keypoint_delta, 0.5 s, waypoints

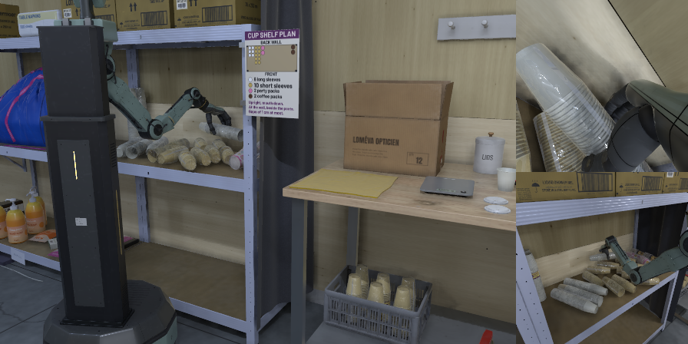R -219 361 2567, 29 96 -3, 66 -18 73, 61, tips 21 12 149, 26 93 150, 5 92 150, -17 90 145. Base. Camera 1326, 0 23 97, 100 1 0

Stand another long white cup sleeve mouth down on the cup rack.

R455447498491503533476506506t500543490i500475495m501487497r500495499 B500500500
